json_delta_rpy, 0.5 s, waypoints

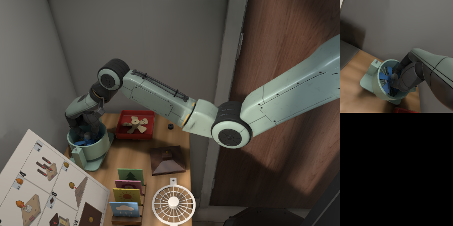R 764 -163 834, 0 1 -100, 99 -16 0, 8, tips 19 36 149, 21 74 151, 8 53 79, -14 50 69. Base. Camera 468 411 1426, 3 -76 -65, -100 -4 0

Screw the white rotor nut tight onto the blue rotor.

{"arm": {"position": {"x": -0.1, "y": 0.1, "z": 0.4}, "rotation": {"roll": -0.1, "pitch": 0.0, "yaw": -29.1}, "grip": 0.00, "thumb": {"thumb_x": 1.1, "thumb_y": 7.4, "thumb_z": -1.7}, "index": {"index_x": 1.0, "index_y": -7.3, "index_z": -1.9}, "middle": {"middle_x": -0.1, "middle_y": -0.4, "middle_z": 0.5}, "ring": {"ring_x": 0.0, "ring_y": -0.1, "ring_z": 0.8}}}
